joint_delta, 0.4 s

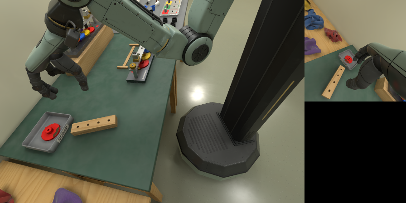R joints -11 19 119 -8 -98 8, 636 102 1028, 6 0 -100, 100 -2 6, 70, tips 19 12 149, 31 101 150, 8 101 150, -13 48 80. Torso joints 678. Base. Camera 409 445 1310, 0 -62 -78, -97 18 -15

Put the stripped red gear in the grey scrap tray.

R496498518498479500519t500490500i500510500m500510500r500500499 B500500500
